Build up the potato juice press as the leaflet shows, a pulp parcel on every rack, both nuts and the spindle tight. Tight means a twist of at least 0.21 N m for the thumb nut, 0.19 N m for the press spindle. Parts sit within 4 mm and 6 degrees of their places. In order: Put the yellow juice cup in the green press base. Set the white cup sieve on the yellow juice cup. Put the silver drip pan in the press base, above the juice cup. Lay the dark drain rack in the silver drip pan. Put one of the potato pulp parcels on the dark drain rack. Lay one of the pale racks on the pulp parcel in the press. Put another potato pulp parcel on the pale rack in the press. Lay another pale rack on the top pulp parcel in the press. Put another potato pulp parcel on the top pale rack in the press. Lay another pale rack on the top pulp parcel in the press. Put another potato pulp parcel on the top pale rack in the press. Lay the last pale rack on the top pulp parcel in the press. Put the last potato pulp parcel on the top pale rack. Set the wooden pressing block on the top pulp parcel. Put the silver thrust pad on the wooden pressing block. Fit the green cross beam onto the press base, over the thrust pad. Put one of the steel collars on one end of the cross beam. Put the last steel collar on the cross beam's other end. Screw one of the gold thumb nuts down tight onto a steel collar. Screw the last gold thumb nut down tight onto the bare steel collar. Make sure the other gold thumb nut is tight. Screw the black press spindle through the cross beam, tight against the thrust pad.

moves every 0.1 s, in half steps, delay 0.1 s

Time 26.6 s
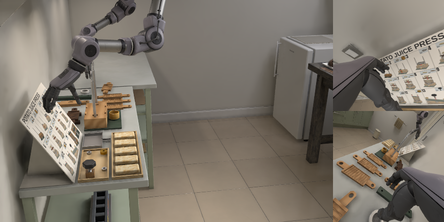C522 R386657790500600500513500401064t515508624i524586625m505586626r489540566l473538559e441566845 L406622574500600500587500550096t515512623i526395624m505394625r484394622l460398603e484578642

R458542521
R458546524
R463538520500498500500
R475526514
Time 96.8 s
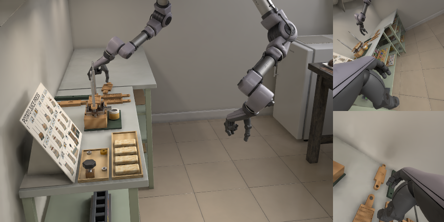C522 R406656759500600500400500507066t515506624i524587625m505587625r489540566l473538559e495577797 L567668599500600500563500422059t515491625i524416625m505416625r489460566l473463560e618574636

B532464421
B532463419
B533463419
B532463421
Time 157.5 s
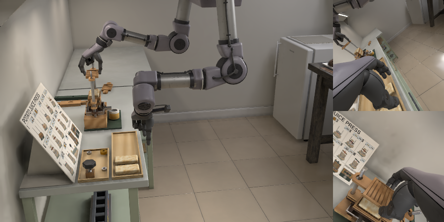C522 R411625688500600499401500486052t515512624i523580625m505580625r488543556l472540551e514591692 L482655573500600500512500401059t515490624i524416625m505416625r489460566l473462559e556590569

hold
hold
R500498500
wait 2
R500518500
R498538501
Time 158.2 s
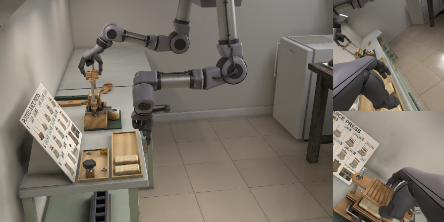C522 R411625688500600499401500486052t515512624i523580625m505580625r488543556l472540551e514591692 L482655573500600500512500401059t515490624i524416625m505416625r489460566l473462559e556590569

R500554500
R500562500
R500564500
R500558500
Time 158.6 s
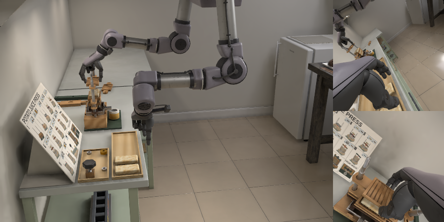C522 R411636688500600499401500486052t515512624i523580625m505580625r488543556l472540551e515591692 L482655573500600500512500401059t515490624i524416625m505416625r489460566l473462559e556590569

R500542500
R500530500
R500512500
hold
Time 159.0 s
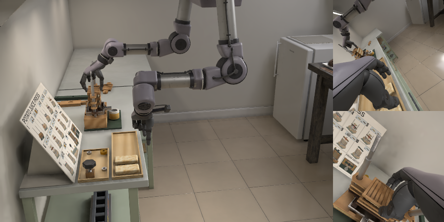C522 R411645688500600499401500486052t515512624i523580625m505580625r488543556l472540551e515591692 L482655573500600500512500401059t515490624i524416625m505416625r489460566l473462559e556590569

Rt503531494i499485498
hold
Rt502524496i499489499m500489498
Rt501508500i500496500m500496500
Rt500499500i500501500m500501500
R500502500
Ri500501500
Rt500499500i500501500m500501500
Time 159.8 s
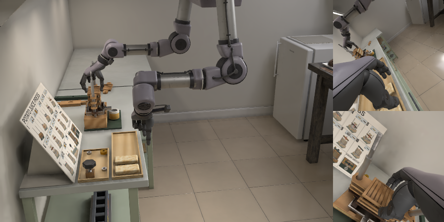C522 R411646688500600499401500486056t515510624i524581626m505581626r488543556l472540551e515591692 L482655573500600500512500401059t515490624i524416625m505416625r489460566l473462559e556590569

Rt500497500i500503500m500503500
Rt500494500i501506500m500507500r500499503l500499502
Rr500499505l500499504
Rt500498500m500503500r500499506l500499504
Rr500499506l500499505
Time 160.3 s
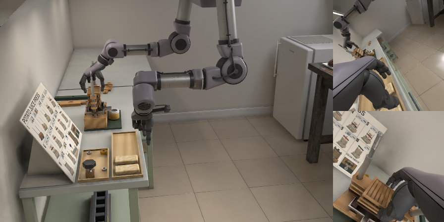C522 R411646688500600499401500486067t515505624i524587626m505587626r488542558l472539553e515591692 L482655573500600500512500401059t515490624i524416625m505416625r489460566l473462559e556590569

Rt500501500r500499505l500499504
Rl500499504
hold
Rt500501500r500500501
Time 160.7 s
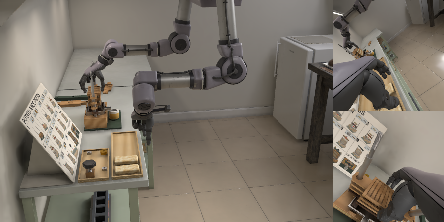C522 R411646688500600499401500486068t515505624i524588626m505588626r489540565l473538559e515591692 L482655573500600500512500401059t515490624i524416625m505416625r489460566l473462559e556590569

R500496500 L497502502
R504474502 L480510510
R510454507 L459520518
R533452520 L440530527500502500500
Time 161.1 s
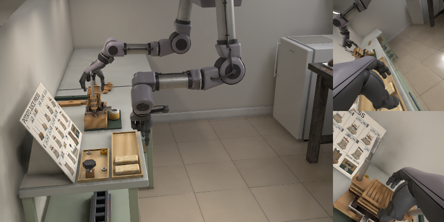C522 R412642688500600499401500486067t515506624i524588626m505588626r489540566l473538559e515591692 L479657574500600500512500401059t515490624i524416625m505416625r489460566l473462559e554591570

R557462532 L432536533
R573470540 L432536533500502500500
R569474538500498500500 L437532532
R554480529 L448524524
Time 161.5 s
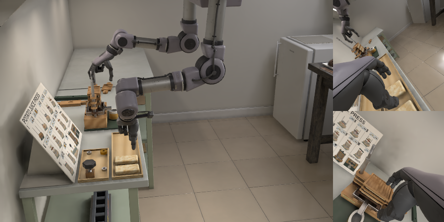C522 R423634695500600500401499486067t515506624i524588626m505588626r489540566l473538559e526592699 L465664580501600500511500401059t515490624i524416625m505416625r489460566l473462559e539592577

R538488521 L465518516
R521494512499500498500 L480510507
hold
hold
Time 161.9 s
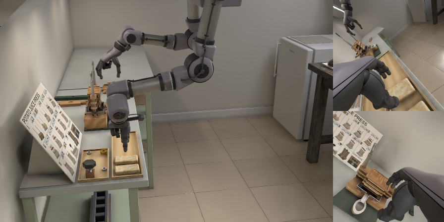C522 R430632699500600500401500485067t515506624i524588626m505588626r489540566l473538559e535590707 L459668584500600500510500401059t515490624i524416625m505416625r489460566l473462559e529591580

hold
L500526500
L500552500500498500500
L500560500
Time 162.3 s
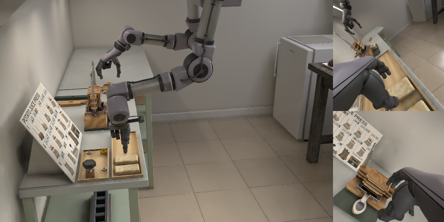C522 R430632699500600499401500485067t515506624i524588626m505588626r489540566l473538559e534590707 L459671584500600500511500401059t515490624i524416625m505416625r489460566l473462559e528591580

L499552498
L499540498
L500528500t500498500i500502500m500502500
L501518502t500494500i500505500m500505500
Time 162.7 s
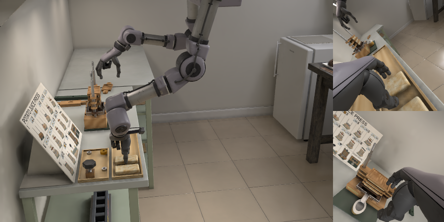C522 R430632699500600499401500485067t515506624i524588626m505588626r489540566l473538559e534590707 L458681583500600500511500401059t515490624i524416625m505417625r489460566l473462559e521589579

L500510500t500491500i499508500m500509500
Lt500489500i499510500m500510500
Lt500491500i500505500m500505500
Lt501498499i500501499m500502499
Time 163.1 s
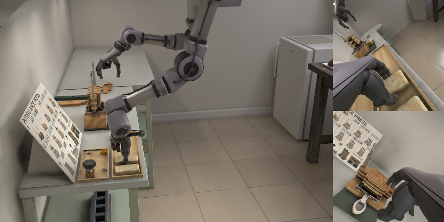C522 R430632699500600499401500485067t515506624i524588626m505588626r489540566l473538559e534590707 L458683583500600500511500401044t514483625i523424626m505424626r489460566l473462559e520589578

Lt501490498i500505499m500506498r500500499l500500499
R501504502 L500494500t502481496i499509498m500510497r500500497l500500497
R507522512 L498466501t502478496i499510499m500511497
R515546526 L497432500500496500500t501478496i499511499m500512497r500500497l500500498
R523566538 L489410496500488500500r500500497l500500498
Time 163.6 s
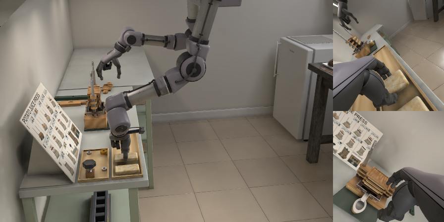C522 R431635701500600499401500485067t515506624i524588626m505588626r489540566l473538559e535590708 L458678583500600500512500401043t515482624i523424625m505425625r489460563l473462556e522589579

R525578544 L478402487500478500500i499511498l500500498
R525580544 L462406479500468500500t502478495r500500497l500500498
R523574540 L456418478502462499500
R520560533 L455426476502460499500r500499497l500499498
